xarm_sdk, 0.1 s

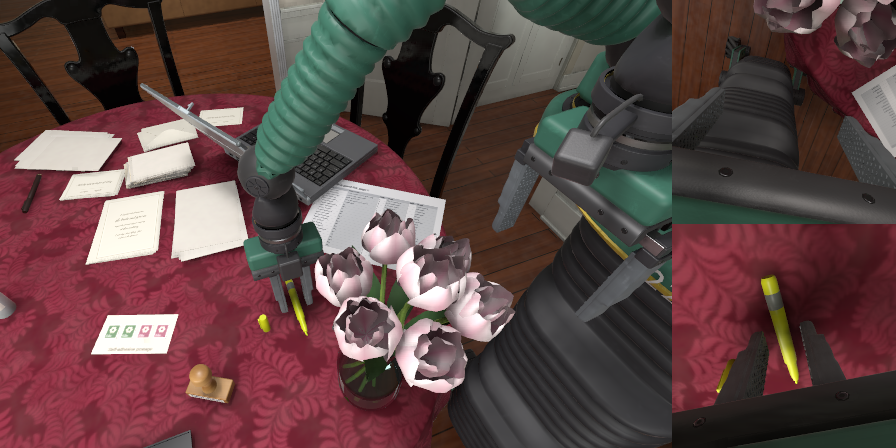R 533 -272 21, 1 14 -99, -100 7 0, 33. L 307 -60 272, 0 0 -100, 0 -100 0, 110. Camera 590 65 590, -25 -61 -75, -92 40 -2
right.set_servo_cartesian([533.3, -271.7, 21.4, -179.9, 8.0, -93.9])
right.set_gripper_position(254)
left.set_servo_cartesian([306.7, -60.2, 271.8, -179.9, 0.1, 0.0])
left.set_gripper_position(850)

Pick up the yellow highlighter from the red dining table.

right.set_servo_cartesian([533.2, -271.5, 19.6, -180.0, 8.1, -94.4])
right.set_gripper_position(231)
left.set_servo_cartesian([306.7, -60.2, 271.8, -180.0, 0.0, 0.0])
